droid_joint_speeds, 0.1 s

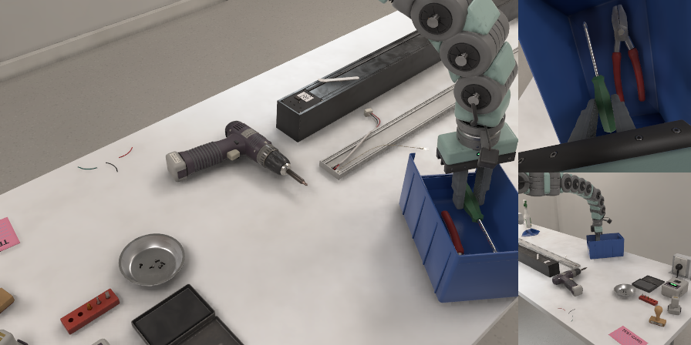R joints -8 28 -25 -5 3 -20 50, 517 495 72, -3 17 -98, 14 -97 -18, 25. Torso joints 365. Base. Camera 1203 145 747, -74 -2 -68, -4 100 1

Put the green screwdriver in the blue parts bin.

[-0.18, -0.13, 0.17, 0.05, -0.16, 0.06, -0.15, 0.99, 0.000, 0.000, 0.000, 0.00]
